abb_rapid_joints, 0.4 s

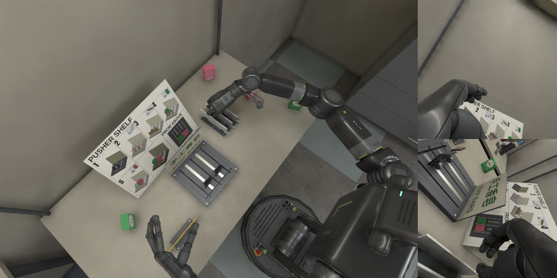R joints 94 25 -74 56 106 -59 -69, 698 -95 126, 42 7 -91, 7 99 10, 15, tips 15 32 124, 24 62 126, 6 61 125, -10 41 66, -21 39 59. L joints 20 52 29 123 77 -45 61, 479 336 341, 57 -81 -15, -77 -47 -43, 96, tips 15 12 123, 21 -106 124, 4 -106 125, -13 -107 122, -28 -104 102. Torso joints 205. Base. Camera 405 287 995, 24 -28 -93, -76 -65 0
T_ROB_R: MoveAbsJ [94.4,25.0,-74.0,56.0,105.6,-58.8,-68.7], vmax, fine, tool0;
T_ROB_R: g_MoveTo 15.2;
T_ROB_R: Set_thumb [15.2,31.6,124.2];
T_ROB_R: Set_index [23.7,62.2,125.6];
T_ROB_R: Set_middle [6.1,61.5,125.4];
T_ROB_R: Set_ring [-9.9,40.7,66.0];
T_ROB_R: Set_little [-21.3,39.3,59.2];
T_ROB_L: MoveAbsJ [20.3,52.5,29.1,123.2,76.7,-45.2,61.0], vmax, fine, tool0;
T_ROB_L: g_MoveTo 96.0;
T_ROB_L: Set_thumb [15.0,12.0,123.1];
T_ROB_L: Set_index [21.1,-105.6,124.2];
T_ROB_L: Set_middle [4.0,-106.2,125.3];
T_ROB_L: Set_ring [-12.6,-106.9,121.5];
T_ROB_L: Set_little [-28.1,-104.4,102.2];
Set_torso [205.0];
Set_base [0.0,0.0,0.0];

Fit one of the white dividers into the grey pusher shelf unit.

T_ROB_R: MoveAbsJ [92.6,19.9,-75.4,49.1,102.9,-60.7,-75.8], vmax, fine, tool0;
T_ROB_R: Set_thumb [15.3,31.3,124.3];
T_ROB_R: Set_index [23.7,61.6,124.8];
T_ROB_R: Set_middle [6.0,61.6,125.5];
T_ROB_R: Set_ring [-10.0,40.8,66.2];
T_ROB_R: Set_little [-21.1,39.2,59.0];
T_ROB_L: MoveAbsJ [20.3,52.5,29.1,123.3,76.7,-45.3,61.1], vmax, fine, tool0;
